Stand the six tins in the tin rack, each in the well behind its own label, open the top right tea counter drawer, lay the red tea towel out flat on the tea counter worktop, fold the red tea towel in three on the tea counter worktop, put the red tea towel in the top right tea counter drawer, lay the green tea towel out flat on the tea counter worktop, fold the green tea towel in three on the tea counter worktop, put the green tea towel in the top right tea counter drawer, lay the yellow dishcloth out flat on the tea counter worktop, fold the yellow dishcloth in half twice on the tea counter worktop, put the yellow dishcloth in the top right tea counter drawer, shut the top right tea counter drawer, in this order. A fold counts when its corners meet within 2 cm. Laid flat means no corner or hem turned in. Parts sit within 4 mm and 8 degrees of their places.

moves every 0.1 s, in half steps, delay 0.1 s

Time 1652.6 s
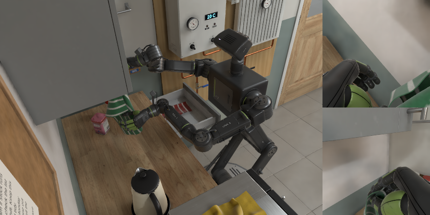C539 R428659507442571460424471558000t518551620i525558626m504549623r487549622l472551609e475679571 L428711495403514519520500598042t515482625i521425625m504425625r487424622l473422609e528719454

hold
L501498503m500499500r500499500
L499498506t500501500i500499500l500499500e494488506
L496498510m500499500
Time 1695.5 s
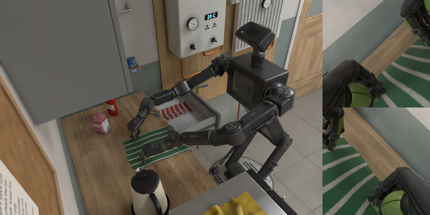C539 R436770513488598488430483431000t514548622i522551626m503550624r487551622l472553609e513736587 L451768475456590497590544507000t515449622i525452625m505450625r487449622l472447609e563711455

R489500488498498503500 L493500489499500502500t504477487m500508496
R490500486497498505500t505526486 L493500489t505477487i496515493
R488498485t505525486m502493497 L493500489t507475486i500517492m501511495
R488498485498498503500i497482492 L493500489t507478487i499515492m502510495
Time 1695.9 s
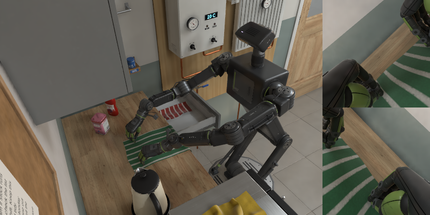C539 R433771511486598486431480430000t514548622i522551626m503549624r487551622l472553609e513734583 L449769473456590496589544507000t513448621i521452625m503448625r487449622l472447609e562711457

R490498486496498502500t505523488i497483492 L493500489499500502500t505483491i498512494m502508496
R489500488496498502500m500493496 L493500489t505481490i498512494m501509496
R489500488497498505500t504522488 L493500489501502503500t505477486i495513493m501510495
R490500486 L493498489t504479487i494511494
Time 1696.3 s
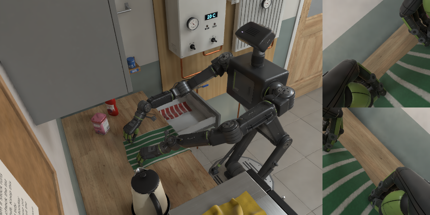C539 R429771508484597483433477430000t514548622i522551626m504550625r487551622l472553609e512731579 L446770470455589496589545506000t515447621i524453624m504449625r487449622l472447609e560712460

R490500486498500503500 L493500489t504480488i496512494
R490498486496498502500t505523488 L493500489499500502500t504478487i495513494m500510495
R489500488496498502500 L493500489
R490498486497498505500t506527485i497479490m501492496r500496500l500496500 L496500491i496515493
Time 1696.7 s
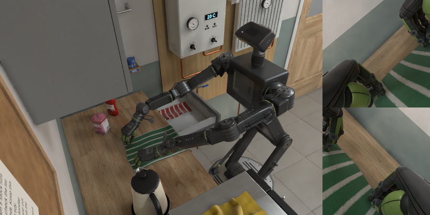C539 R426772505483597481434474430000t514548622i522551626m503549624r487551622l472553609e512727573 L443770468454589497589546506000t515446620i523452625m505449625r487449622l472447609e558712465

R490498489 L496500491499500502500i496515492r500504500l500504500
R490498489498500503500 L492494497505500503500
R496500491t506526485i497478490e500452455 L498496496501500503500e485498543
R504500498 L506498494
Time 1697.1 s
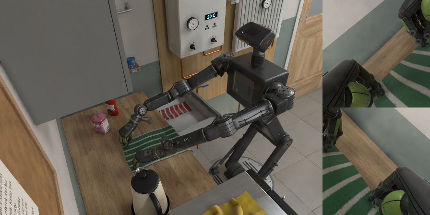C539 R422772502480596479435471430000t513549622i521551626m503549624r487547622l472549609e511720565 L441771466453588498588547507000t514446620i522452624m505448625r487452622l472450609e555713472

hold
Rt506527485m502491496
Ri497480490m502492496
L509496501
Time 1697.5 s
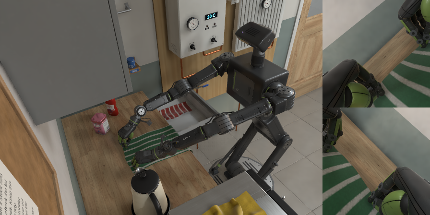C539 R422772501480596479435471430000t513549622i522549625m503549624r487547622l472549609e512718563 L441771465453588497588547506000t514446620i522452624m504448625r487453622l472451609e555712473

Rt507528484m502492496
hold
hold
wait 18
B505501500
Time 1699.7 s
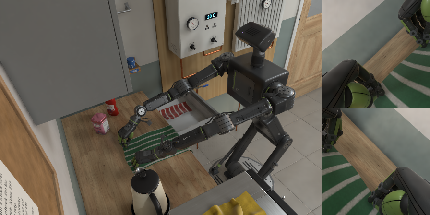C539 R422772501480596479435471430000t513549622i521549625m503549624r487547622l472549609e512718564 L441771465453588497588547506000t514446620i522452624m504448625r487453622l472451609e555712473

B514502500
B524504500
B528505500
R499500497500498500500 B525504500
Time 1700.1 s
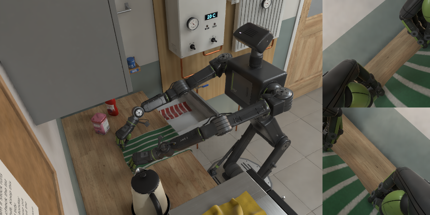C539 R415772497480596479435471430000t513549622i521549625m503549624r487547622l472549609e505718558 L434771461453588497588547506000t514446620i522452624m504448625r487453622l472451609e548712468

Ll500498500 B514502500
Ll501500500
Ll500501500
hold
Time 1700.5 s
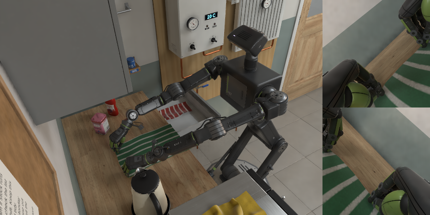C539 R411772494480596479436471429000t513549622i521549625m502549625r487547622l472549609e501718557 L430771458453588497588547506000t514446620i522452624m504448625r487453622l472451609e545712465

hold
hold
hold
hold
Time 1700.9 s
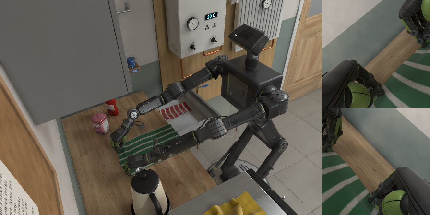C539 R412772495480596479435471429000t513549622i521549625m502549624r487547622l472549609e502718557 L431771458453588497588547506000t514446620i522452624m504448625r487453622l472451609e545712466

hold
R508496503
hold
hold
hold
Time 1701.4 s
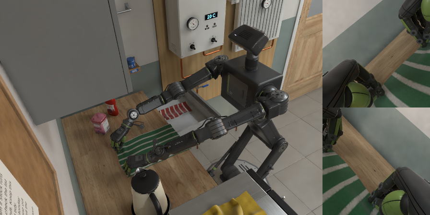C539 R411772495480596479435471429000t513549622i521549625m502549625r487547622l472549609e502717556 L431771458453588497588547506000t514446620i522452624m504448625r487453622l472451609e545712466

hold
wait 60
R508488505 L513498501501500498500e506500483
R511480505 L517488503e513500461
R517472506 L520476506e519500443
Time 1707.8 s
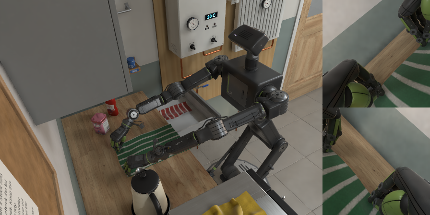C539 R412770495480596479435471429000t513550622i521549625m502549625r487547622l472549609e501720559 L431770459454589497589546506000t514446620i522452624m504448625r487453622l472451609e547712462

R525468509 L524466508
R532470513 L530466512
R538470514t507526485 L538470514t505479487
R543476518t505518491i498486494m502495497r500502500l500503500 L547478520t504487492i498510495m500507496r500498500l500497500
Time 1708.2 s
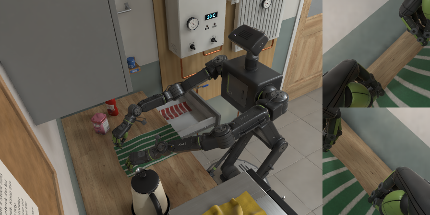C539 R417765497480596479435471429000t513549622i521549625m502549625r487547622l472549609e502730571 L436764460453588497588547506000t514446620i522452624m504448625r487453622l472451609e552711448

R545480519t503501499i499498498m501501499r500507500l500505500 L547484520t502504500i499500499m500500499r500493500l500494500
R530488512t503489502i500506500m500507500r500508500l500509500 L531492515500500500500t501516504i500492501m500495500r500492500l500492500
Rt502489502i500506500r500508500l500506500 Lt502516504i500491501r500492500
Ri500506500m500506501l500506500 Ll500495500
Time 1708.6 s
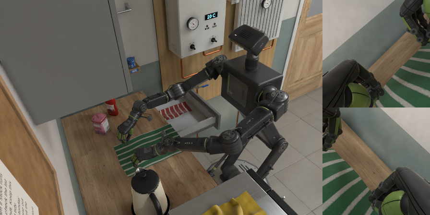C539 R423763500480596479435471429000t514541623i521554626m503555625r487555622l473557609e503735578 L442761463453588497588547506000t513448619i521451623m504446624r488445622l472444609e557711442

Ri500503500m501502501l500503500 Lr500498500
Li500492503
L504496500
R506494501 L506494501
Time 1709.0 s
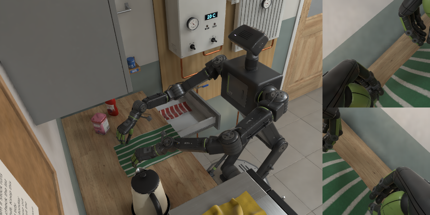C539 R423763500480596479436471429005t515537624i521557626m504557626r487558622l473560609e503735578 L442762463453588497588547506000t513448619i521451623m504447624r487443622l472441609e557711442

R506494501
hold
hold
B499500500
B491498500
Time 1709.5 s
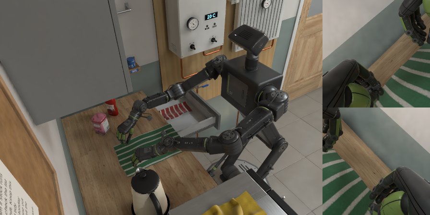C539 R423762500480596479435471429005t515537624i521557626m504557626r487558622l473560609e503735578 L442761463453588497588547506000t513448619i521451623m504447624r487443622l472441609e557711441

B478496500
B469495500
B471495500
R508494505499500502500 B483497500
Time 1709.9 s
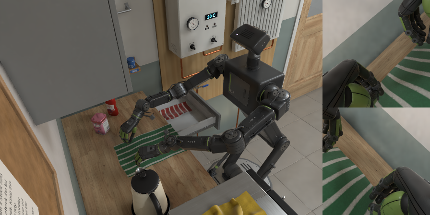C539 R431762505480596479435471429005t515537624i521557626m504557626r487558622l473560609e512735585 L450761469453588497588547506000t513448619i521451623m504447624r487443622l472441609e566711447

hold
R487512487 L486514489501500498500
hold
hold
